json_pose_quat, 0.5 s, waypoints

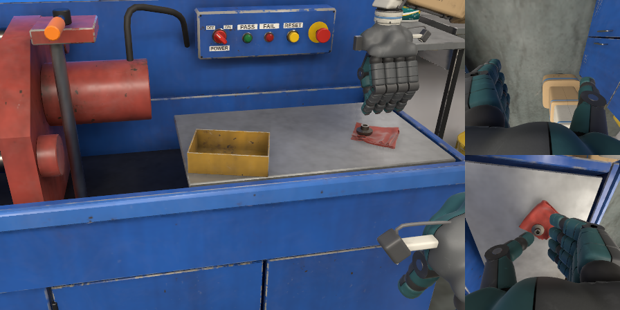R 415 -430 97, 0 6 -100, -7 100 6, 30, tips 0 -32 180, 43 25 184, 14 25 184, -14 25 184, -43 25 184. L 657 243 88, 0 0 -100, 0 -100 0, 156, tips 0 97 180, 43 -93 183, 14 -93 183, -14 -93 183, -43 -93 183. Camera 968 536 495, -18 -87 -46, -98 20 1
{"right": {"position": [0.415, -0.430, 0.097], "rotation": [0.001, 0.036, -0.999, -0.030], "gripper": 0.030, "thumb": [0.000, -0.032, 0.180], "index": [0.043, 0.025, 0.184], "middle": [0.014, 0.025, 0.184], "ring": [-0.014, 0.025, 0.184], "little": [-0.043, 0.025, 0.184]}, "left": {"position": [0.657, 0.243, 0.088], "rotation": [0.001, -1.000, 0.000, 0.001], "gripper": 0.156, "thumb": [0.000, 0.097, 0.180], "index": [0.043, -0.093, 0.183], "middle": [0.014, -0.093, 0.183], "ring": [-0.014, -0.093, 0.183], "little": [-0.043, -0.093, 0.183]}}

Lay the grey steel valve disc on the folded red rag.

{"right": {"position": [0.381, -0.412, 0.171], "rotation": [0.003, 0.003, -1.000, 0.000], "gripper": 0.072, "thumb": [0.000, -0.051, 0.180], "index": [0.043, 0.047, 0.184], "middle": [0.014, 0.047, 0.184], "ring": [-0.014, 0.047, 0.184], "little": [-0.043, 0.047, 0.184]}}
